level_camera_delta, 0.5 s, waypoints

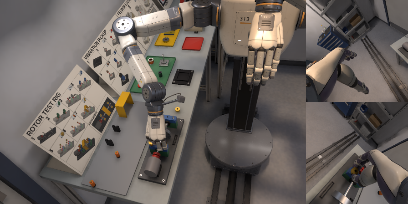R -95 851 558, 1 100 0, -8 0 -100, 15, tips 13 31 124, 24 62 125, 6 60 125, -10 42 56, -22 41 51. L 198 462 524, 0 100 0, 30 0 95, 96, tips 15 12 123, 21 -106 124, 4 -106 125, -13 -107 122, -28 -104 102. Base. Camera 948, -12 73 68, 99 16 0

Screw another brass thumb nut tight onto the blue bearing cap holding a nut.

R502500499500615501485t507522493i498488496m499491496r500500500l500500500 L501500500500500500500 B500500500
